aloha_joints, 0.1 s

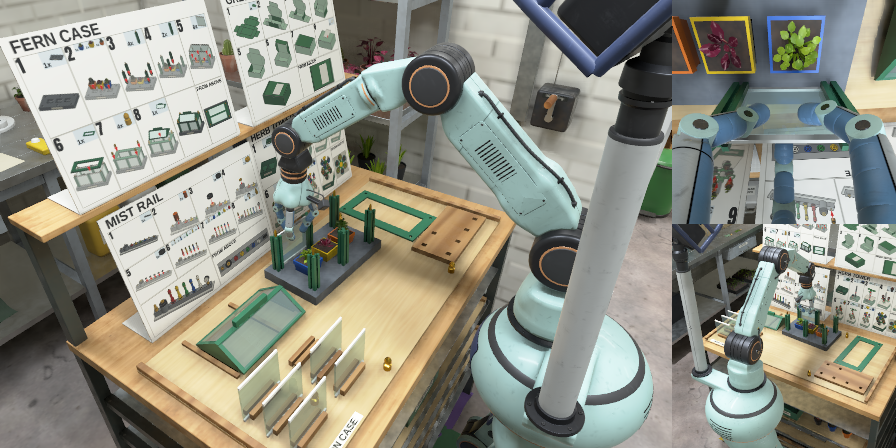R joints -4 37 85 -1 50 -51, 585 35 123, 7 -1 -100, 57 82 3, 29, tips 0 -23 146, 20 11 147, -20 11 147. Torso joints 321. Base. Camera -25 793 810, 44 -69 -57, -84 -54 0
[-0.063, 0.647, 1.487, -0.018, 0.873, -0.889, 0.21, 0.000, -0.023, 0.146, 0.020, 0.011, 0.147, -0.020, 0.011, 0.147, 0.321, 0.000, 0.000, 0.000]

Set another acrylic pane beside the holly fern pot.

[-0.063, 0.633, 1.482, -0.018, 0.891, -0.889, 0.21, 0.000, -0.023, 0.146, 0.020, 0.011, 0.147, -0.021, 0.012, 0.147, 0.321, 0.000, 0.000, 0.000]
